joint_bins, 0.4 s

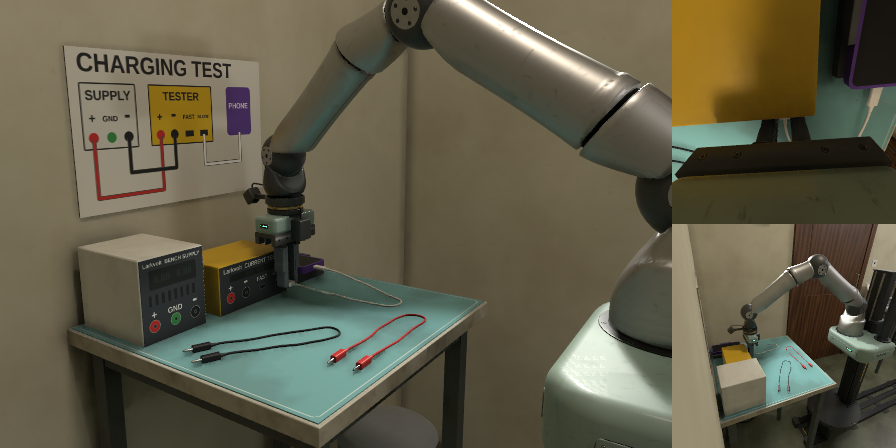R joints -3 51 -13 80 12 50 -13, 653 -51 36, 0 -1 -100, 0 -100 1, 15. Torso joints 505. Base. Camera 3 710 341, 57 -80 -20, -82 -58 0

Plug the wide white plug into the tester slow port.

128 129 128 126 128 129 128 1 128 128 128 128
